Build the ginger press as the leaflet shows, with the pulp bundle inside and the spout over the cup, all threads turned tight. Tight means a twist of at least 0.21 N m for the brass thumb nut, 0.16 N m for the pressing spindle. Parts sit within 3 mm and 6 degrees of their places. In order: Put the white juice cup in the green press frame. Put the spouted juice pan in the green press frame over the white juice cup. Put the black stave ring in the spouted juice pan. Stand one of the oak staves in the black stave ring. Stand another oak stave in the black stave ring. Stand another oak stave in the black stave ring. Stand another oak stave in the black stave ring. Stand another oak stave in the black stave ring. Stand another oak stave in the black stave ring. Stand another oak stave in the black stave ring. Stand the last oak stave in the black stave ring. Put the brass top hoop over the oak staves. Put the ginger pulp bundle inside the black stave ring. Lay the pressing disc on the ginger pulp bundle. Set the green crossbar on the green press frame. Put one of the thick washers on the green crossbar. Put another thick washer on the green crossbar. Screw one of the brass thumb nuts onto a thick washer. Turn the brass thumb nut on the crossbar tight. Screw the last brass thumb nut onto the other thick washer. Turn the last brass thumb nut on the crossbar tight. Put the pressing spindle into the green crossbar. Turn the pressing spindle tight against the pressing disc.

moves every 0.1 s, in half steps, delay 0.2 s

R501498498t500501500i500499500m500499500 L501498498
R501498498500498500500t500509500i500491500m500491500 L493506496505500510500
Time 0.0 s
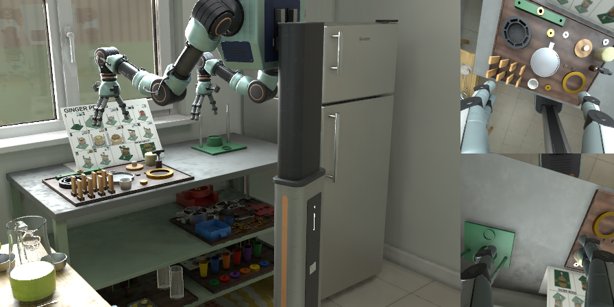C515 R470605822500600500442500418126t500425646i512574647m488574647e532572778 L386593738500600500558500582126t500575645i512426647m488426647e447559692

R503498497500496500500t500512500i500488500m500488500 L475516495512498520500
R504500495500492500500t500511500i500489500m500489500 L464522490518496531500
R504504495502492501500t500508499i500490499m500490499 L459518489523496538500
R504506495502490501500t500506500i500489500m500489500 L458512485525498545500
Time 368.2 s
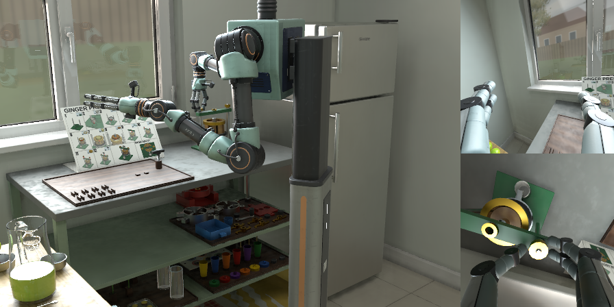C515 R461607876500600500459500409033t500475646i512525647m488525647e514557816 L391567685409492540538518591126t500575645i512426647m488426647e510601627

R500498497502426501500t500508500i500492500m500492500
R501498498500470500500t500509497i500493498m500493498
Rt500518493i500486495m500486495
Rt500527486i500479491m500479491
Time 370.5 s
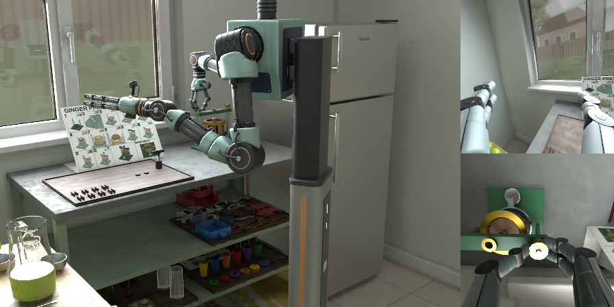C515 R461607875500600500419500441019t500482644i512517646m488519646e514558816 L391567685409492540538518591126t500575645i512426647m488426647e510601627

R501492493500622500500
R500492494500620500500
R500492494500622500500
R501492496500622500500
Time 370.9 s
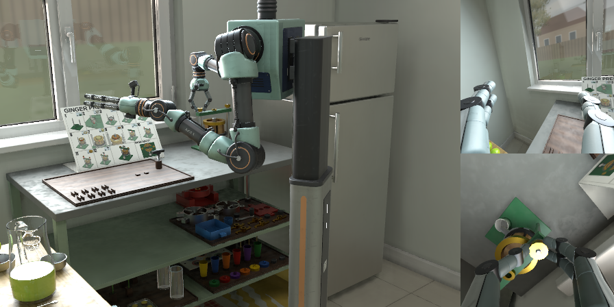C515 R461607875500600500402500521019t500482644i512517646m488519646e514558816 L391567685409492540538518591126t500575645i512426647m488426647e510601627

R501492496500620500500
R501492496500610500500
R501492496500586500500
R502492494500560500500
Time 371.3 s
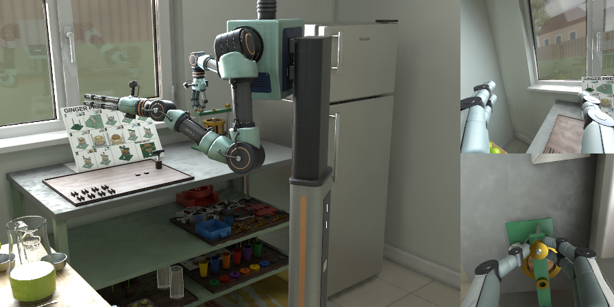C515 R461607875500600500452500588019t500482644i512517646m488519646e514558816 L391567685409492540538518591126t500575645i512426647m488426647e510601627

R502492494500550500500
R502492494500550500500
R501492496500550500500
R501492496500550500500t500525488i500481492m500478491
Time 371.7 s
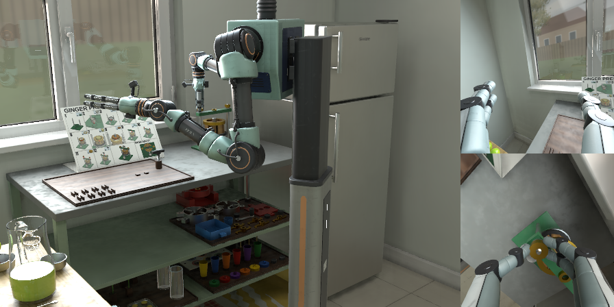C515 R460607875500600500496500600019t500482644i512517646m488519646e514558816 L391567685409492540538518591126t500575645i512426647m488426647e511601627

R502492494500550500500
R502492494500548500500t500521491i500484494m500481493
R502492494500548500500t500522490i500483493m500480492
R502492494500550500500t500525488i500481492m500477491
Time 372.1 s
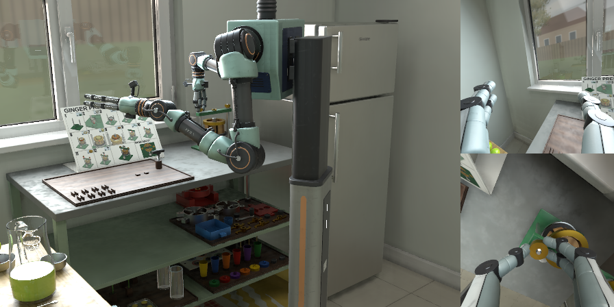C515 R460607875500600499532500595019t500482644i512517646m488519646e513557816 L391567685409492540538518591126t500575645i512426647m488426647e511601627

R502492494500550500500t500528486i500479491m500475489
R502492494500550500500
R502492494500548500500
R502492494500548500500
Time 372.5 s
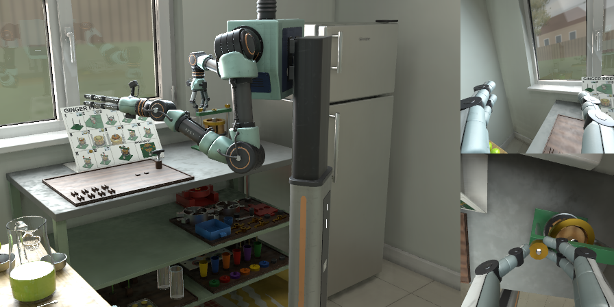C515 R460607875500600500562500579019t500482645i512517646m488519646e513557816 L391567686409492540538518591126t500575645i512426647m488426647e511601627

R502492494500550500500
R502492494500544500500
R502492494500532500500
R502492494500522500500
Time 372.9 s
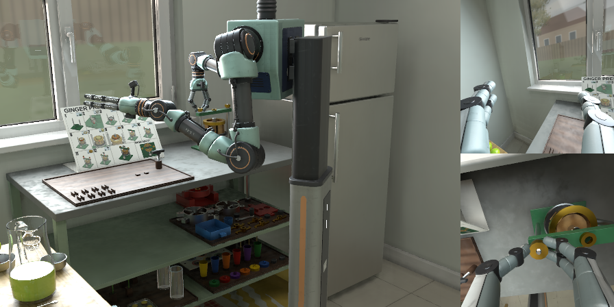C515 R460607875500600499587500549019t500482644i512517646m488519646e513557816 L391567685409492540538518591126t500575645i512426647m488426647e511601627

R502492494500518500500
R502492494500518500500
R502494494500518500500
R502494494502518501500
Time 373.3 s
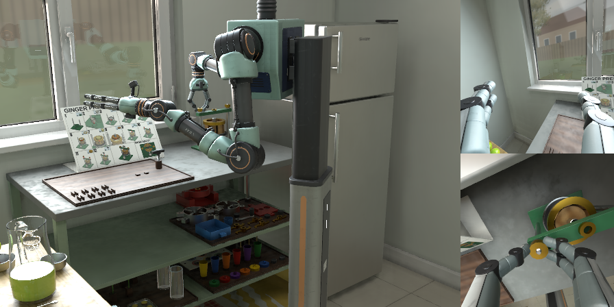C515 R460607875500600499595500532019t500482644i512517646m488519646e513557816 L391567685409492540538518591126t500575645i512426647m488426647e511601627

R502494494502516501500
R502494494500516500500
R502496494500498500500
hold
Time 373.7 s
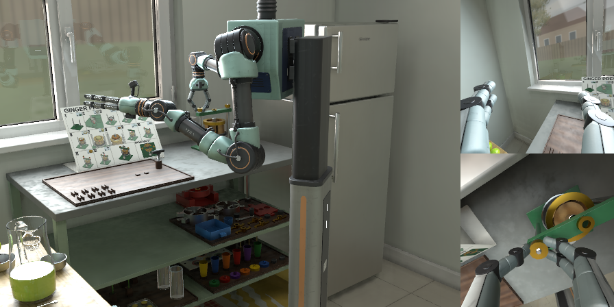C515 R460607876500600500598500521019t500482644i512517646m488519646e513557816 L391567685409492540538518591126t500575645i512426647m488426647e511601627

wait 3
Rt500520491i500484494m500482493
Rt500506498i500495499m500495499
Rt500499500i500501500m500501500
Rt500498500i500502500m500502500
Rt500497500i500503500m500503500
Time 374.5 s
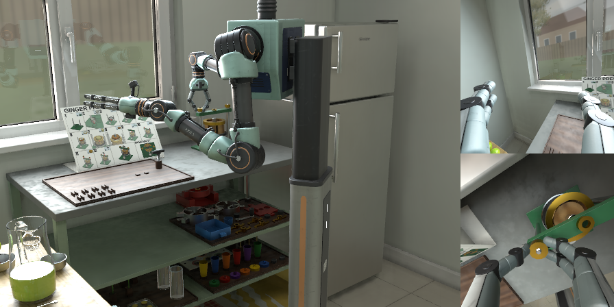C515 R460607875500600500598500522020t500481645i512518646m488519646e513557816 L391567685409492540538518591126t500575645i512426647m488426647e510601627

Rt500497500i500503500m500504500
Ri500503500
Rm500502500
Rt500499500i500502500
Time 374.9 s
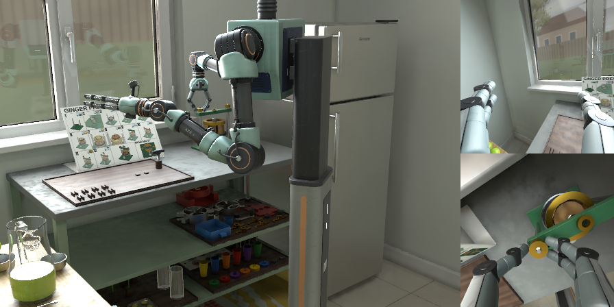C515 R460607875500600500598500522027t500478645i512521647m488522647e513557816 L391567685409491540538518591126t500575645i512426647m488426647e510601627

Rt500498500
R501490498t500494500i500505500m500504500
R501466498t500486500i500513500m500512500
R501442496500496500500t500485500i500514500m500514500
R496438489502484501500i500511500
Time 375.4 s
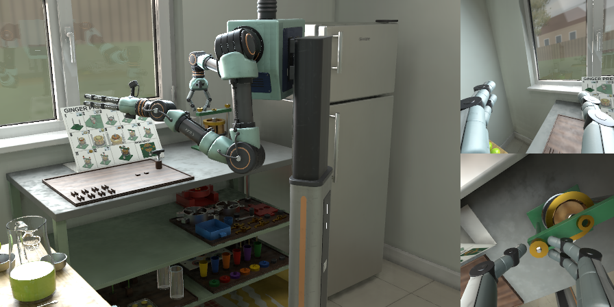C515 R460607875500600500598500522033t500475645i512525647m488525647e513557816 L391567685409492540538518591126t500575645i512426647m488426647e510601627

R487448481502468501500
R473468467500446503500
R463488453500426503500
R455510441503412503500
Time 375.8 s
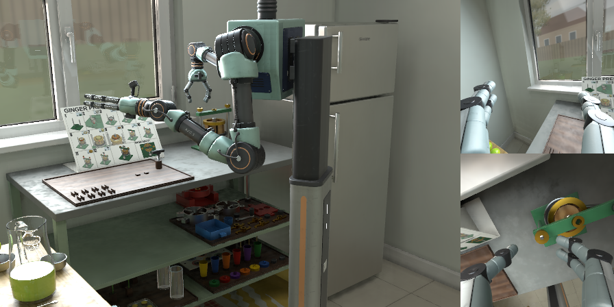C515 R458595873499600500593501537061t500460645i512538647m488538647e513555817 L391567685409491540538518591126t500575645i512426647m488426647e510601627

R454520437503408503500
R456528431503404503500
R458528428504406501500
R460532424504404501500
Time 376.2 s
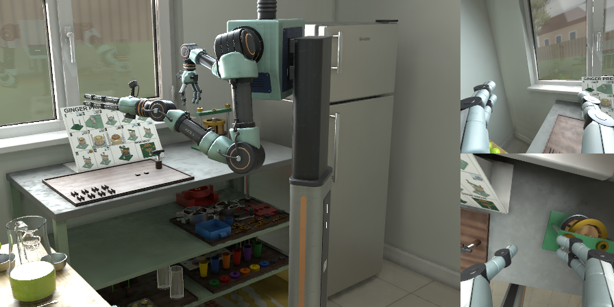C515 R448598862497600500554501584062t500460645i512539647m488539647e509560812 L391567685409492540538518591126t500575645i512426647m488426647e510601627

R459532421503406500500
R461532420503404500500
R462532418503406500500
R465532418503404500500
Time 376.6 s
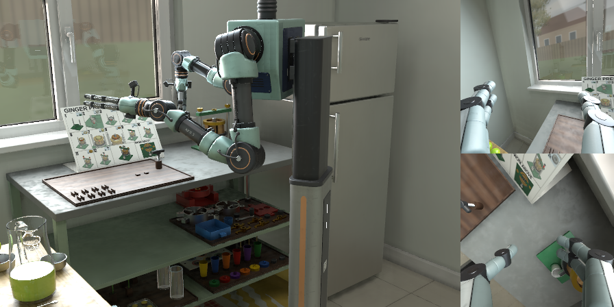C515 R440605846496600501489499599062t500460645i512539647m488539647e506567804 L391567685409491540538518591126t500575645i512426647m488426647e510601627

R466532413504404498500
R468530410504404498500
R470528409503404497500
R470526412501404498500
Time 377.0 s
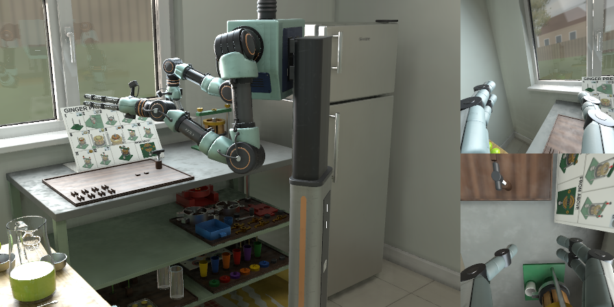C515 R432612829496600501429497570062t500460645i512539647m488539647e502574794 L391567685409492540538518591126t500575645i512426647m488426647e510601627

R473528411500404497500
R474530413500406497500
R475532411501404498500
R479534417501408498500
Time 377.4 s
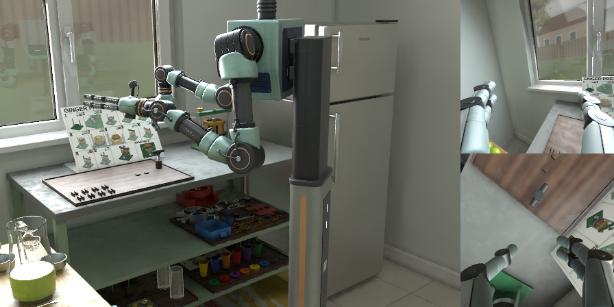C515 R426617814498600500402498519062t500460645i512539647m488539647e498578781 L391567685409492540538518591126t500575645i512426647m488426647e510601627

R482538425501416498500
R488542446501436498500
R493540468501460498500
R497526485500480500500
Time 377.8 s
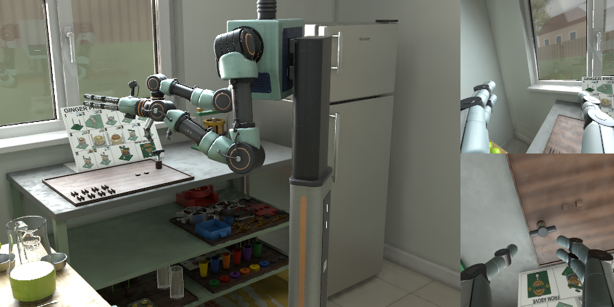C515 R421625795500600500413500450062t500460645i512539647m488539647e495580769 L391567685409492540538518591126t500575645i512426647m488426647e510601627

hold
hold
hold
hold
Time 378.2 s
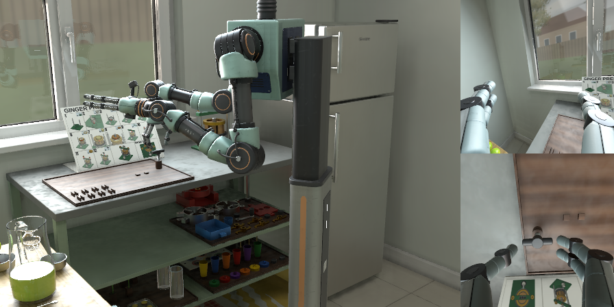C515 R420630792500600500421500439062t500460645i512539647m488539647e495581766 L391567685409492540538518591126t500575645i512426647m488426647e510601627

hold
R503500503
R503500505
hold
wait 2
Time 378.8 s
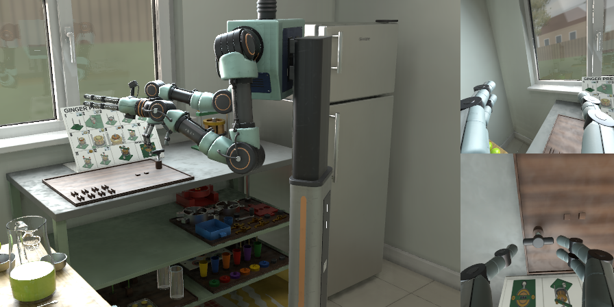C515 R420631793500600500420500439062t500460645i512539647m488539647e495581766 L391567685409492540538518591126t500575645i512426647m488426647e510601627

R504514498500498500500
R504528498
R504534498
R500524500
R503516500
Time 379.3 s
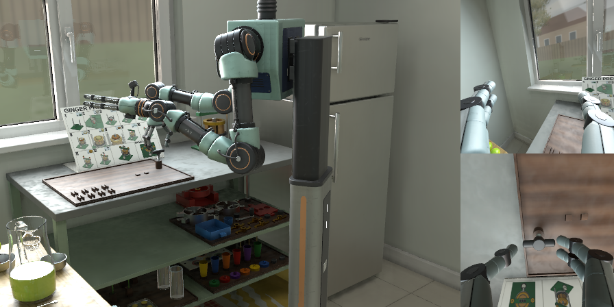C515 R421634793500600500421500439062t500460645i512539647m488539647e495581766 L391567685409491540538518591126t500575645i512426647m488426647e510601627

R503506500
hold
hold
Rt500504500i500496500m500496500
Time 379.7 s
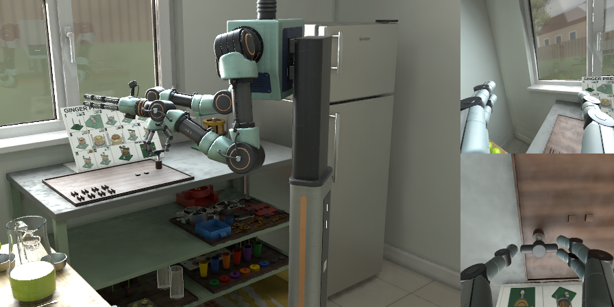C515 R420637793500600500421500439062t500460645i512539647m488539647e496582766 L391567685409492540538518591126t500575645i512426647m488426647e510601627

Rt500512500i500488500m500488500
hold
Rt500505499i500496499m500496499
Rt500512497i500492498m500492498
Rt500521494i500486496m500486496
